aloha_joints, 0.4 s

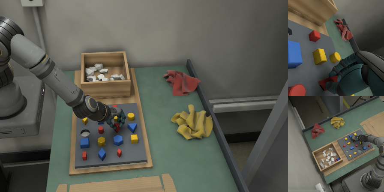R joints 53 31 25 118 68 27 -132, 474 -111 64, 15 -3 -99, 80 59 10, 9, tips 13 28 104, 18 50 105, 4 49 105. Torso joints 504. Base. Camera 421 -851 897, 15 72 -67, 99 -16 5
[0.919, 0.537, 0.436, 2.057, 1.182, 0.471, -2.295, 0.12, 0.013, 0.028, 0.104, 0.018, 0.050, 0.105, 0.004, 0.049, 0.105, 0.504, 0.000, 0.000, 0.000]

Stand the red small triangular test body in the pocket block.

[0.915, 0.552, 0.431, 2.050, 1.176, 0.469, -2.292, 0.00, 0.014, 0.031, 0.103, 0.018, 0.048, 0.104, 0.004, 0.048, 0.104, 0.504, 0.000, 0.000, 0.000]
